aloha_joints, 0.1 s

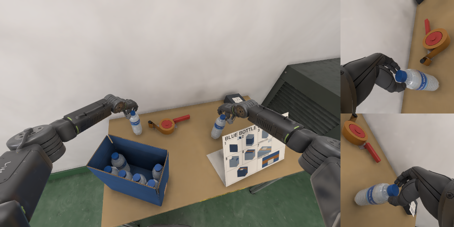R joints 60 42 -76 63 65 -31 -8, 668 -291 206, 17 -16 -97, 86 50 7, 36, tips 12 14 105, 17 63 106, 3 63 106, -10 64 103, -23 63 92. L joints 62 35 -79 60 59 -33 0, 685 239 206, 16 17 -97, -87 50 -6, 35, tips 12 -15 105, 18 -64 106, 4 -63 106, -11 -63 102, -23 -64 92. Torso joints 864. Base. Head 1 47. Camera 135 2 793, 68 2 -73, 2 -100 0
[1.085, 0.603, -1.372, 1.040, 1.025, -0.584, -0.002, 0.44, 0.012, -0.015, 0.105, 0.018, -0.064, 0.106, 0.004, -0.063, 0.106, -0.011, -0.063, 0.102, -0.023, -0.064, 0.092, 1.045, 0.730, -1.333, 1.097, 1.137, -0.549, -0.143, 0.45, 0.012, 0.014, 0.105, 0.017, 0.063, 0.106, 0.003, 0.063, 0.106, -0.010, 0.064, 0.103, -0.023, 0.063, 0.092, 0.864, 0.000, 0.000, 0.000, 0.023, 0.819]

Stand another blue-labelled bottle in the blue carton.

[1.061, 0.574, -1.374, 0.984, 1.031, -0.544, -0.026, 0.26, 0.012, -0.024, 0.105, 0.018, -0.058, 0.106, 0.004, -0.057, 0.106, -0.011, -0.058, 0.102, -0.023, -0.060, 0.092, 1.020, 0.702, -1.334, 1.042, 1.152, -0.512, -0.176, 0.25, 0.012, 0.024, 0.105, 0.017, 0.057, 0.106, 0.003, 0.057, 0.106, -0.010, 0.058, 0.102, -0.023, 0.059, 0.092, 0.864, 0.000, 0.000, 0.000, 0.020, 0.819]
